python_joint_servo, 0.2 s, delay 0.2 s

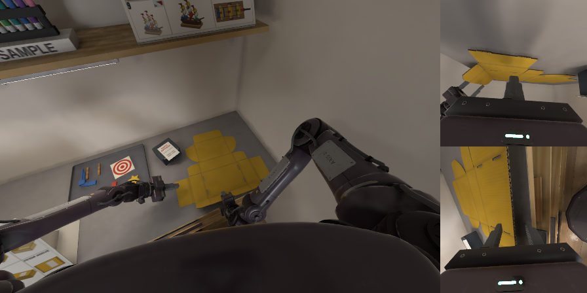R joints 69 18 -147 111 7 -71 37, 327 -63 854, 61 12 -78, -77 -15 -62, 50. L joints 40 58 -91 83 -11 28 35, 427 171 856, 22 -79 -58, 96 28 0, 0. Torso joints 885. Base. Head -9 54. Camera 127 -9 1586, 57 -9 -82, -15 -99 0
right.servo_j([1.210, 0.319, -2.564, 1.929, 0.125, -1.235, 0.650])
right.gripper.move(0.050)
left.servo_j([0.693, 1.006, -1.594, 1.446, -0.197, 0.480, 0.616])
left.gripper.move(0.000)
torso.move(0.885)
base.move(0.000, 0.000, 0.000)
head.move(-0.150, 0.950)

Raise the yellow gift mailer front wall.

right.servo_j([1.196, 0.304, -2.568, 1.881, 0.135, -1.207, 0.654])
right.gripper.move(0.010)
